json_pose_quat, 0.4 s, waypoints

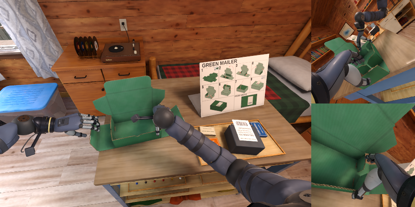R 535 -115 69, 10 -1 -100, 98 -19 10, 96, tips 15 -19 119, 21 114 120, 4 113 122, -12 114 118, -29 111 98. L 524 191 96, 14 -46 -88, 2 89 -46, 60, tips 15 -9 124, 21 -84 125, 4 -84 125, -12 -85 122, -28 -100 105. Base. Head -12 46. Camera 126 -17 632, 68 -15 -72, -22 -98 0
{"right": {"position": [0.535, -0.115, 0.069], "rotation": [0.036, 0.769, 0.637, 0.034], "gripper": 0.096, "thumb": [0.015, -0.019, 0.119], "index": [0.021, 0.114, 0.120], "middle": [0.004, 0.113, 0.122], "ring": [-0.012, 0.114, 0.118], "little": [-0.029, 0.111, 0.098]}, "left": {"position": [0.524, 0.191, 0.096], "rotation": [0.072, -0.007, 0.968, -0.239], "gripper": 0.060, "thumb": [0.015, -0.009, 0.124], "index": [0.021, -0.084, 0.125], "middle": [0.004, -0.084, 0.125], "ring": [-0.012, -0.085, 0.122], "little": [-0.028, -0.100, 0.105]}, "base": [0.000, 0.000, 0.000], "head": [-0.218, 0.803]}

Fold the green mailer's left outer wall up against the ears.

{"right": {"position": [0.532, -0.115, 0.058], "rotation": [0.021, 0.769, 0.639, 0.015], "thumb": [0.015, -0.018, 0.119], "index": [0.021, 0.097, 0.125], "little": [-0.028, 0.111, 0.098]}, "left": {"position": [0.526, 0.193, 0.080], "rotation": [0.072, -0.005, 0.959, -0.274], "gripper": 0.058, "thumb": [0.015, -0.010, 0.124], "ring": [-0.013, -0.085, 0.122], "little": [-0.028, -0.094, 0.107]}}
